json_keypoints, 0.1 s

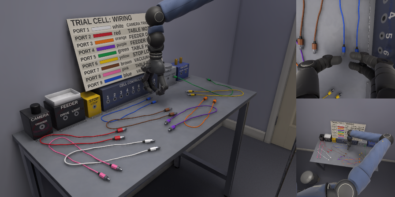R 680 -457 52, 0 -1 -100, 86 -51 1, 17, tips 0 -21 159, 15 19 160, -15 19 160. Camera 330 552 505, 33 -85 -41, -93 -36 0
{"arm": {"points": [680.2, -456.2, 171.5, 664.3, -447.7, 51.4, 696.4, -466.6, 51.6], "thumb": [0.0, -20.8, 158.6], "index": [15.2, 18.9, 159.9], "middle": [-15.2, 19.0, 159.8]}}

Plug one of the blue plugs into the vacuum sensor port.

{"arm": {"points": [679.4, -452.7, 167.1, 664.7, -444.7, 46.8, 697.1, -463.5, 47.5], "thumb": [0.0, -20.9, 158.4], "index": [15.2, 18.8, 159.8], "middle": [-15.2, 18.4, 159.6]}}
